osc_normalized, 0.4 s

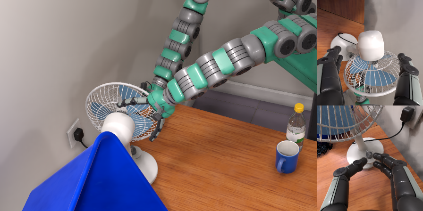R 830 -163 130, 76 35 -55, 32 -94 -15, 12, tips 0 -15 146, 12 14 146, -12 14 146. L 919 30 335, 58 -45 -68, 42 -55 72, 126, tips 0 75 145, 12 -74 147, -12 -74 147. Camera 1385 1167 1481, -32 -67 -67, -87 49 -8

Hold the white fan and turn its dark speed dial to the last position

[0.051, 0.014, -0.033, 0.000, 0.000, -0.001, 0.81, 0.000, 0.000, 0.000, 0.000, 0.000, 0.000, 0.000, 0.000, 0.000, 0.065, -0.069, -0.087, 0.000, 0.000, -0.001, -1.00, 0.000, 0.000, 0.000, 0.000, 0.000, 0.000, 0.000, 0.000, 0.000]
